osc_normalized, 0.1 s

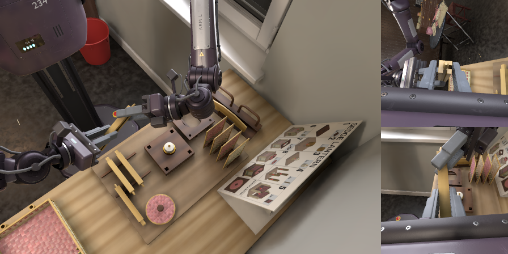R 441 -5 298, -9 88 -47, 99 14 6, 17. L 429 53 311, -58 -76 -30, 1 36 -93, 26. Base. Camera 786 -75 943, -31 34 -89, 64 76 7

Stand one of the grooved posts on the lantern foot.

[0.000, 0.000, 0.000, 0.000, 0.000, 0.000, 1.00, 0.000, 0.000, 0.000, 0.000, 0.000, 0.000, 1.00, 0.000, 0.000, 0.000]
